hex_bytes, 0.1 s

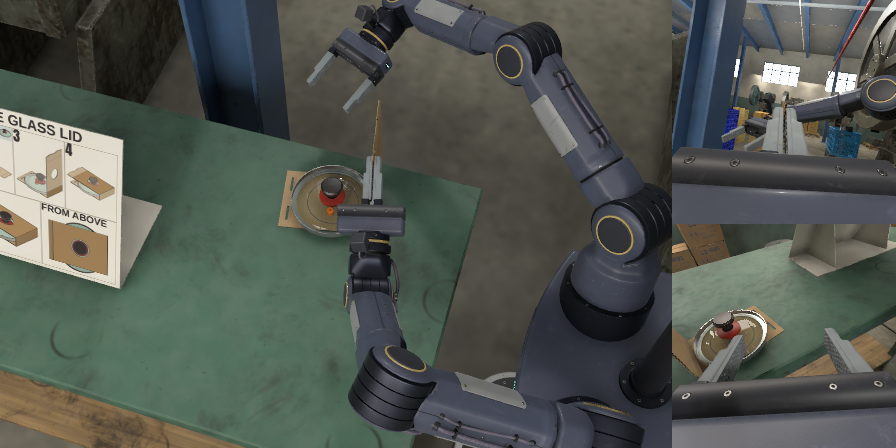R -28 1273 1097, -64 38 -67, -72 1 70, 88. L 48 1173 852, 5 -42 91, 99 -10 -11, 2. Camera 1394, -1 85 53, 100 1 0

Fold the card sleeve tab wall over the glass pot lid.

80080080080080080033C7FF7A48048268007AEFEE
